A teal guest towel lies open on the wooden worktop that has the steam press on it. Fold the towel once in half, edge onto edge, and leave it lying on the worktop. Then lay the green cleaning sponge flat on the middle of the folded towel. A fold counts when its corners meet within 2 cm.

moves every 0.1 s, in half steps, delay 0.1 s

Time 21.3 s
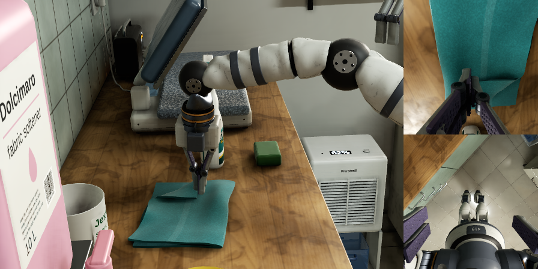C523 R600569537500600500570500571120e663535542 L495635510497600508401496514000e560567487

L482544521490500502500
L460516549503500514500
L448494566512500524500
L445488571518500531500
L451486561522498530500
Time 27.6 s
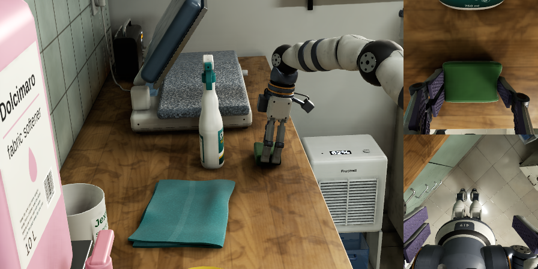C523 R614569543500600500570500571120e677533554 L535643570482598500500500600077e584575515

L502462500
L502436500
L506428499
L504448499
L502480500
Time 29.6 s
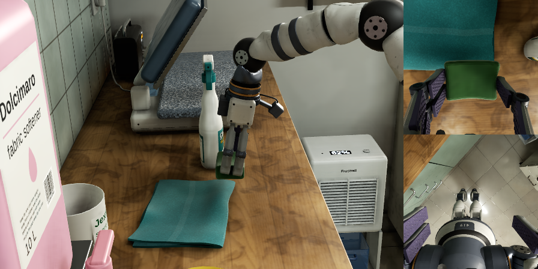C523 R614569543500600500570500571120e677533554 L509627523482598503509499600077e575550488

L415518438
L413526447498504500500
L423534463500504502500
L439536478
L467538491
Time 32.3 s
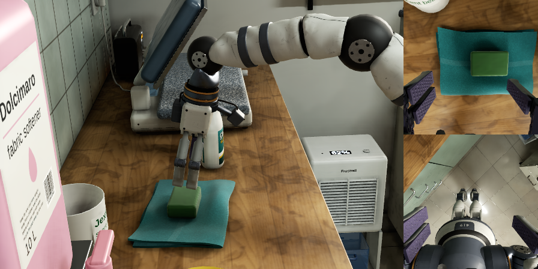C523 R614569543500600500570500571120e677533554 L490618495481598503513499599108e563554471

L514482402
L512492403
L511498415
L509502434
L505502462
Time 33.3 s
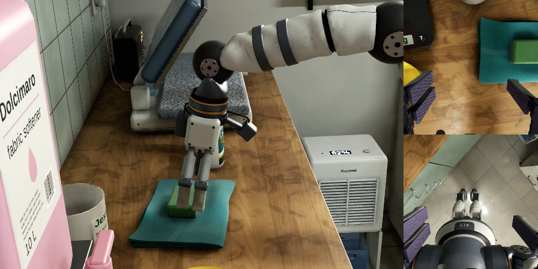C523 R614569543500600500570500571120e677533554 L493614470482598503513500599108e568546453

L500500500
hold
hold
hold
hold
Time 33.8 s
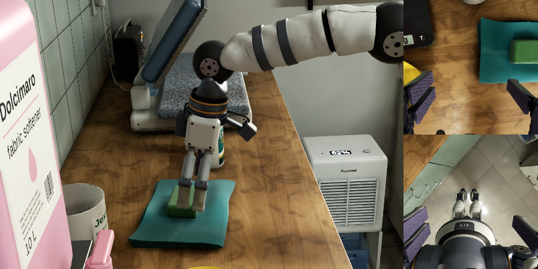C523 R614569543500600500570500571120e677533554 L493614470482598503513500599108e568546453

done
